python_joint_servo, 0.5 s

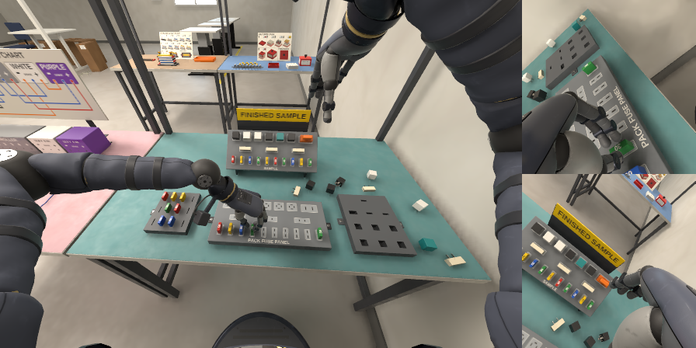R joints 105 33 -59 106 -104 112 -115, 494 -124 399, 0 0 -100, 100 0 0, 96, tips 15 -12 123, 21 106 124, 4 106 125, -13 107 122, -28 104 102. L joints 91 40 -106 117 100 -41 -26, 397 30 66, 0 0 -100, 8 100 0, 9, tips 15 -35 124, 24 -58 125, 7 -59 125, -10 -43 56, -22 -42 51. Torso joints 688. Base. Head 0 45. Camera 132 0 552, 71 0 -71, 0 -100 0
right.servo_j([1.833, 0.583, -1.038, 1.845, -1.810, 1.947, -2.012])
right.gripper.move(0.096)
right.move_thumb(0.015, -0.012, 0.123)
right.move_index(0.021, 0.106, 0.124)
right.move_middle(0.004, 0.106, 0.125)
right.move_ring(-0.013, 0.107, 0.122)
right.move_little(-0.028, 0.104, 0.102)
left.servo_j([1.592, 0.695, -1.850, 2.034, 1.740, -0.724, -0.447])
left.gripper.move(0.009)
left.move_thumb(0.015, -0.035, 0.124)
left.move_index(0.024, -0.058, 0.125)
left.move_middle(0.007, -0.059, 0.125)
left.move_ring(-0.010, -0.043, 0.056)
left.move_little(-0.022, -0.042, 0.051)
torso.move(0.688)
base.move(0.000, 0.000, 0.000)
head.move(0.002, 0.786)

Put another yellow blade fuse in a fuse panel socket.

right.servo_j([1.828, 0.587, -1.039, 1.853, -1.812, 1.944, -2.008])
left.servo_j([1.582, 0.895, -1.785, 1.947, 1.935, -0.861, -0.767])
left.gripper.move(0.012)
left.move_thumb(0.015, -0.033, 0.124)
left.move_index(0.024, -0.060, 0.125)
left.move_middle(0.007, -0.060, 0.125)
left.move_ring(-0.010, -0.040, 0.062)
left.move_little(-0.021, -0.040, 0.058)
torso.move(0.691)
